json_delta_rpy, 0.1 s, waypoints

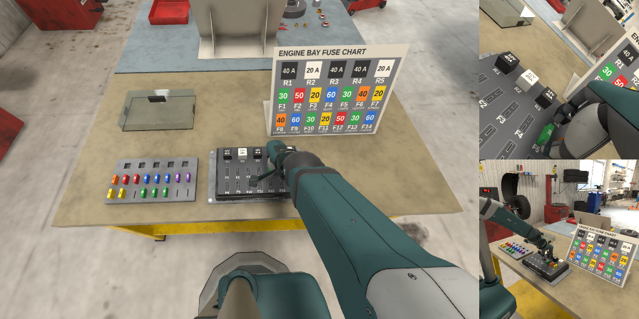R 47 491 89, 0 0 -100, 0 100 0, 20, tips 15 22 124, 16 70 126, 7 45 63. Base. Head 88 62. Camera -58 237 613, 2 47 -88, 100 -4 0

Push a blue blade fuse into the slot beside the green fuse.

{"arm": {"position": {"x": -1.1, "y": -6.6, "z": 11.4}, "rotation": {"roll": -0.3, "pitch": 0.2, "yaw": 0.0}, "thumb": {"thumb_x": 0.2, "thumb_y": -0.2, "thumb_z": 0.0}, "index": {"index_x": 0.3, "index_y": -0.1, "index_z": -0.1}, "middle": {"middle_x": 0.0, "middle_y": -1.6, "middle_z": 6.7}}, "base": {"forward": -0.4, "left": 0.0, "turn_left": 0.0}, "head": {"pan": -0.3, "tilt": -0.1}}
